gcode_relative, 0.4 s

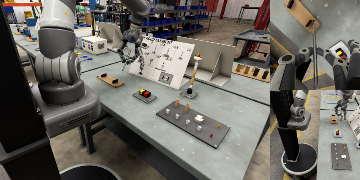R 487 187 190, -22 13 -97, 70 -67 -26, 4, tips 0 -15 175, 30 100 175, 0 12 177, -30 96 176. Camera -52 -535 504, 56 66 -50, 77 -64 2

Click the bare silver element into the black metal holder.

G91 G1 X6.4 Y-29.0 Z0.2 A-8.0 B5.6 C-7.2 S0.0
